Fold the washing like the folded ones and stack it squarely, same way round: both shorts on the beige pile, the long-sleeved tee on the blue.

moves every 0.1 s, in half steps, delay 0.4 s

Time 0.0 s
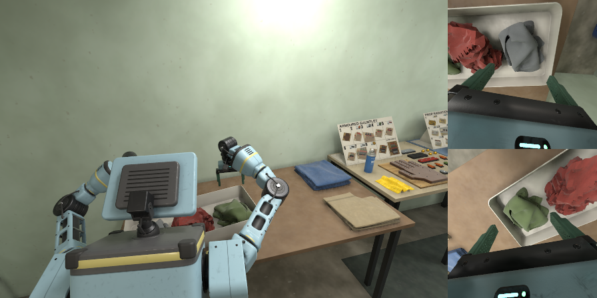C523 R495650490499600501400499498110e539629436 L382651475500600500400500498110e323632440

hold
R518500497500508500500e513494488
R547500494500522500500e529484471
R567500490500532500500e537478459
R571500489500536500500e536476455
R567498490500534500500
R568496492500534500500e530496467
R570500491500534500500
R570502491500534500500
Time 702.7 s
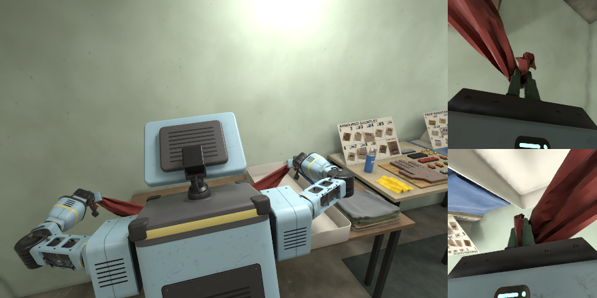C523 R595669557505558581400500506003e605625437 L302668501463562569411500454010e331630386

hold
R494516490494496500500 L522522480490504496500
R488534481486492502500 L546546460479510491500
R487542477483490500500 L558556451476512488500
R485540480483490500500 L559554453474514489500
R485542480483490500500 L558554451474514489500
R485542480483490500500 L555554450474512489500
R487540479483490500500e496498506 L554552448474512489500
R487538479482490499500 L554552448475514491500
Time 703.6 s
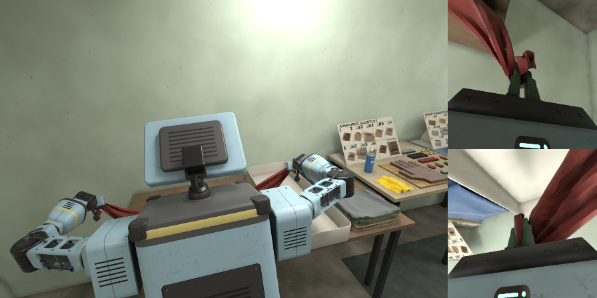C523 R593675554501565576400500501003e605625437 L311676493472573562408499460010e330630382

R484536483482492499500 L550554448477512492500e498496490
R479538485482492499500 L548556448477508492500
R477538486484492498500 L548552448477506492500
R479538485484494498500 L547552446476506494500
R479538485484494498500 L547554445476506494500
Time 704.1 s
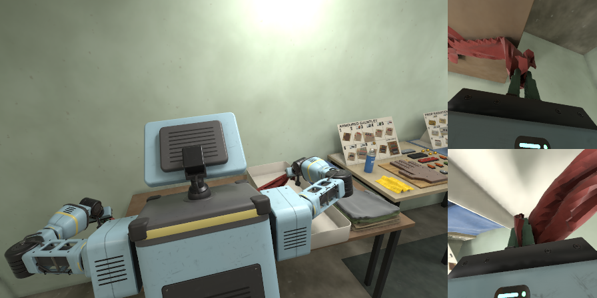C523 R589686548494576564400500492003e604626439 L326691479486588546404499472010e329630378

R479538485484492498500 L547556445476508494500
R480536482481492497500 L545556445476508494500
R479534485484494498517 L542550449478508494514
R488520492 L525532466486504497510
R496508495496500500500
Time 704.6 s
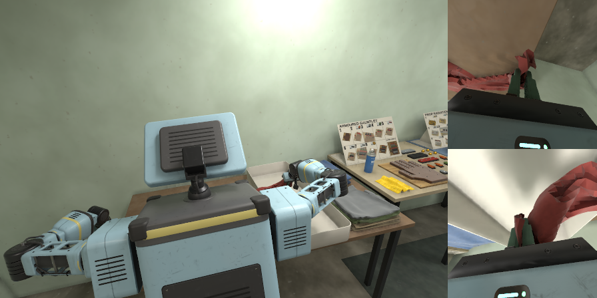C523 R583696544492585552401500485003e601628443 L338705464493596527403499478010e329631377

hold
R500500500500500500520 L500500500499500498520
hold
hold
hold
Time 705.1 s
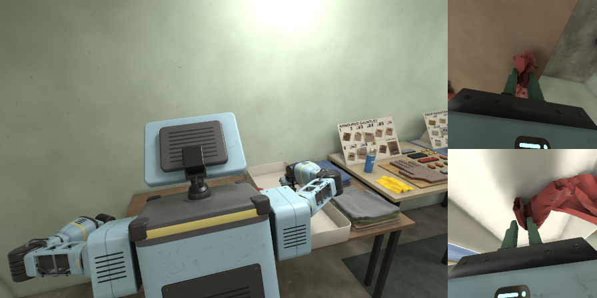C523 R580702542492590543402499482020e598629446 L345714456496599515402499482020e330633378

R500500500500500500520 L500500500500500500520
hold
hold
hold
R499494498500498500503 L500494500500502500503
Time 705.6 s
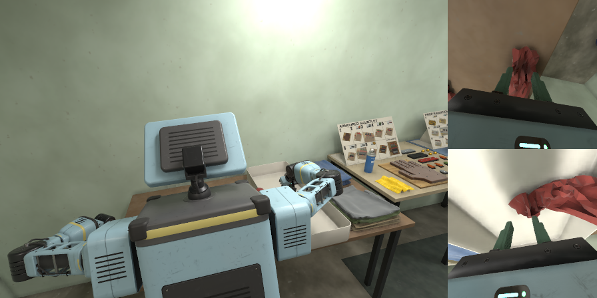C523 R580702542492590543402499482047e598629446 L345714456497599514402500482047e330633378

R494466490495492498500 L503472501500504500500
R487436479490486497504e510468492 L507448501497506499504
R483420474488482496500 L509436501496508500500
R482420473485482495503 L507436501496510500503
R482420473485482495500 L506434500496510500500
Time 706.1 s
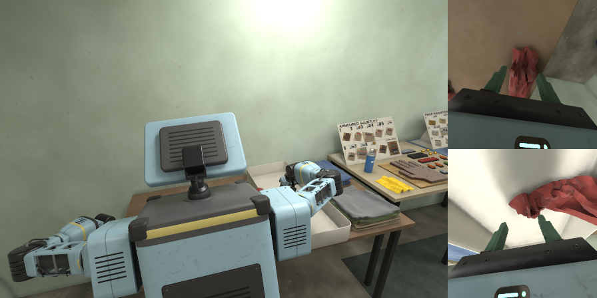C523 R580701541491590542402499481063e599628445 L345713456497599514402500483063e329632377

R481424475488484496500 L506438498496508500500
R489452483491490499500 L504460499
L502488499498502501500
R500500500
L501500502
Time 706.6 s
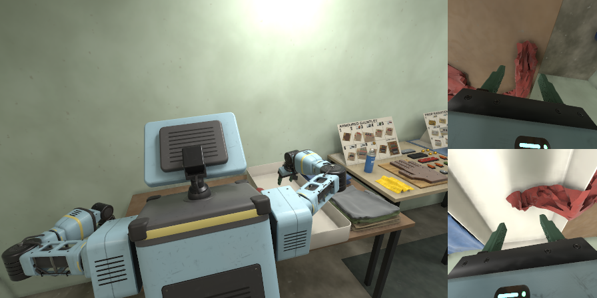C523 R575680534489595530406500466070e601620443 L347696456499599511400500490070e329628376

R493500499500500500497 L501500504499500498497
R466500486497502499500 L513500521499506498507
R437502472492506497496 L525500540498512501496
R421504465492510497500e491490510 L531500550498516501500e511506558
R418506462492510497497 L531500550498516501495
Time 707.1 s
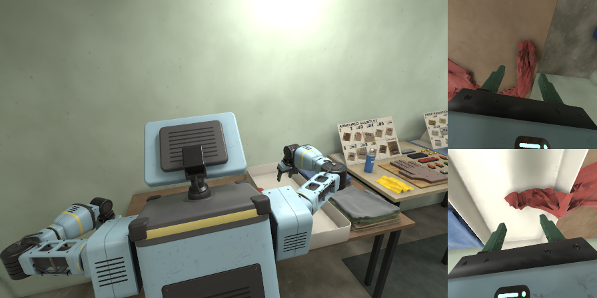C523 R574676533488595527407499463070e601620443 L347692456499599510400499492070e329628377

R419504464491508499500 L531498550498516501500
R419506464490508497497 L530500548498516501497
R419504466490510497500e474490528 L531500550498516501500
R420502467490508497496 L531502550498514501496
R420504467491508499500 L530500548498514501500
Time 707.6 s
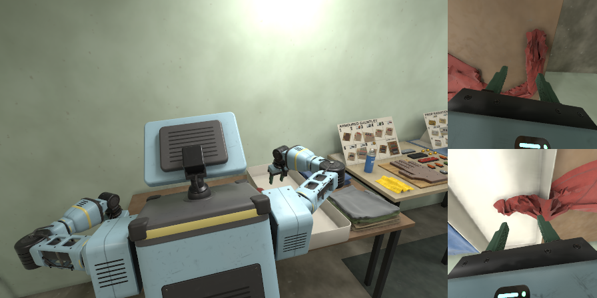C523 R556677525492597523405499469060e598618446 L354692467500600508400499504060e332631390

R417504466491508499497 L528496549498516501497e524498553
R419506466490510497500 L530500548497516499500
R422508467490508497500 L531502550498516501500
R432524471493506499500e460500529 L526512550500514500500
R442544474496504500500 L524520549500514500500
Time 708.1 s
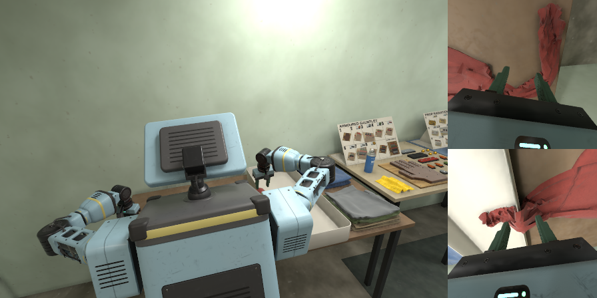C523 R535678516495599515403499477050e590617454 L362692480500600506402499518050e338633405

R448552478496504500500 L525526546500514500500
R448552478494504500496 L527526545501514502496
R446552479494504500500 L527526545501514502500
R445554477496504500496 L527526545502516499497
R447556476496504500500 L528526547502516499500
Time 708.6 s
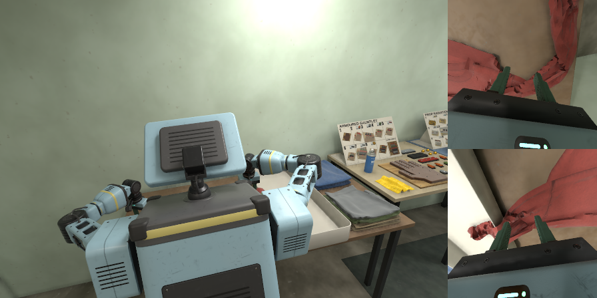C523 R516685508498600509401500483050e580619462 L370695493502600504405500532050e346635419

R446556474496504500500e452522519 L526524548500514500500
R447554476496504500500 L525524546500514500500
R451546479496504500500 L522522543502512499500
R469532487496502500503 L514516524501508502503
hold
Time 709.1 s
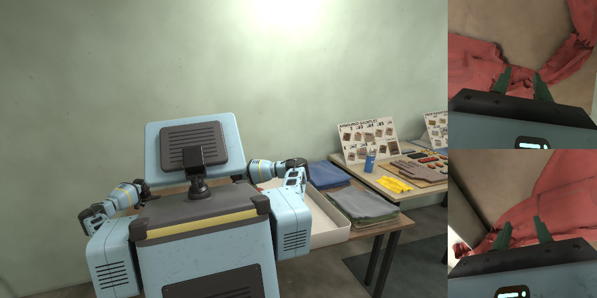C523 R502699502499600503401499487046e568625468 L377702505502600504411500545045e358639430

R500498500500500500495 L500498500500500500496
hold
hold
hold
R503520501500502500500 L497520499500496500500
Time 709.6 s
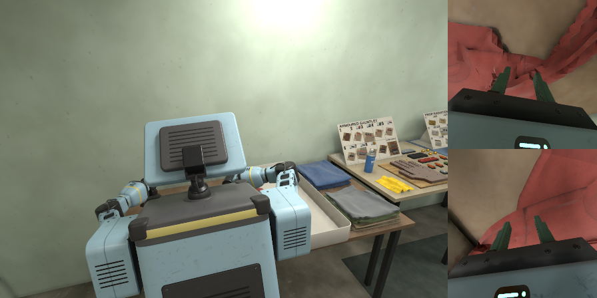C523 R493707499500600500401500490048e561629470 L381706512502600504414500551048e365640435

R506538500 L494540496500494500500
R506548498500502500500 L493550494500492500500
R503542501501502502500 L491544495503492501500
R503534501 L494538496
R502524499500502500500 L497530499
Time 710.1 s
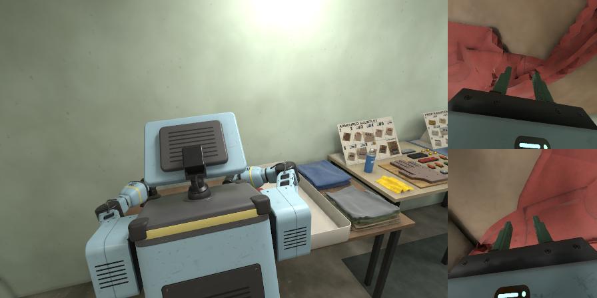C523 R494710499500600500400500490044e561631470 L381709512502600504413500550045e366642435

R500520500 L501524502
R500520500e494504502 L500522500
L500514500e504500505
R499504498
hold
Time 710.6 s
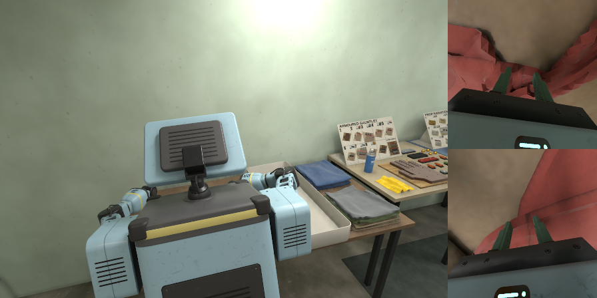C523 R495719498499600500400499492044e560636470 L379719511502600505411499546045e368647435

R502502499500500500495 L499502498498500501494
L500500500
L500500500500500500500
L500500500
hold
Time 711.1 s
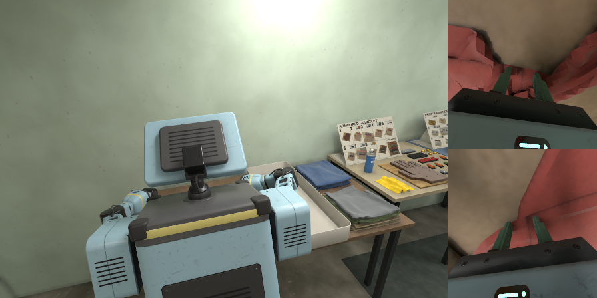C523 R495722498499600500400499492044e560636470 L379721511502600505411499546044e368647435

R500500500500500500494 L500500500500500500495
hold
hold
hold
hold
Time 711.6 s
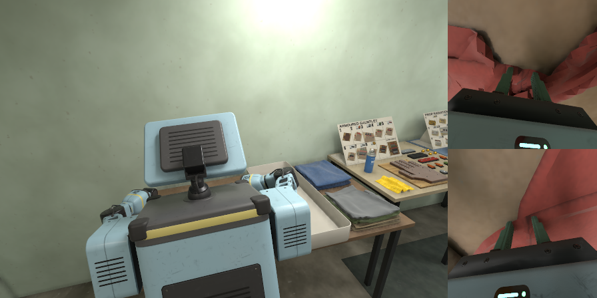C523 R495721498499600500400499492033e560636470 L379721511502600505411499546034e368647435

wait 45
R500500500500500500495 L500500500500500500494
hold
hold
hold
R500500500500500500494 L500500500500500500494
hold
hold
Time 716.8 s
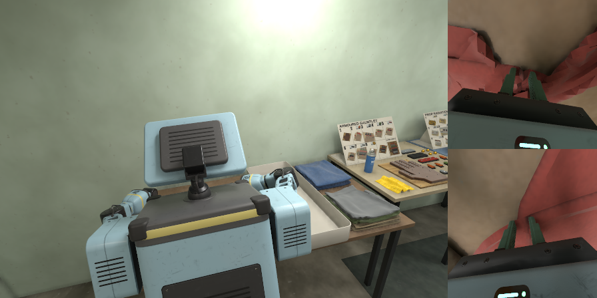C523 R495721498499600500400499492028e560636470 L379721511502600505411499546028e368647435

hold
R500500500500500500495 L500500500500500500495
hold
hold
hold
R500500500500500500494 L500500500500500500494
